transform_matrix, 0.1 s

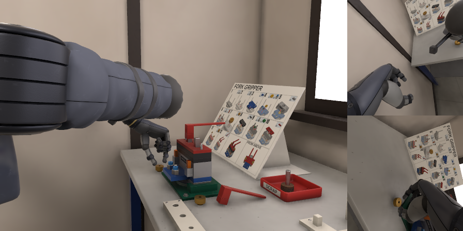R 607 29 36, -11 -40 -91, 96 -27 0, 12, tips 16 27 123, 17 64 124, 6 44 73, -10 40 65, -21 39 58. L 510 342 173, 0 0 -100, -100 9 0, 24, tips 15 -20 124, 15 -74 126, 6 -43 74, -10 -40 66, -22 -39 59. Base. Camera -73 -542 308, 79 60 -15, 60 -80 0
right matrix: 0.243 0.963 -0.113 0.607 0.875 -0.268 -0.403 0.029 -0.418 -0.001 -0.908 0.036; gripper: 0.012; thumb: 0.016 0.027 0.123; index: 0.017 0.064 0.124; middle: 0.006 0.044 0.073; ring: -0.010 0.040 0.065; little: -0.021 0.039 0.058
left matrix: -0.095 -0.996 0.002 0.510 -0.996 0.095 -0.001 0.342 0.001 -0.002 -1.000 0.173; gripper: 0.024; thumb: 0.015 -0.020 0.124; index: 0.015 -0.074 0.126; middle: 0.006 -0.043 0.074; ring: -0.010 -0.040 0.066; little: -0.022 -0.039 0.059
base: 0.000 0.000 0.000

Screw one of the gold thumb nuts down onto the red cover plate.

right matrix: 0.243 0.963 -0.112 0.607 0.876 -0.268 -0.402 0.029 -0.417 -0.001 -0.909 0.036; gripper: 0.024; thumb: 0.015 0.020 0.124; index: 0.015 0.074 0.125; middle: 0.006 0.044 0.075; ring: -0.010 0.040 0.066; little: -0.021 0.039 0.060
left middle: 0.006 -0.043 0.075; ring: -0.010 -0.040 0.065; little: -0.021 -0.039 0.059
base: 0.000 0.000 0.001
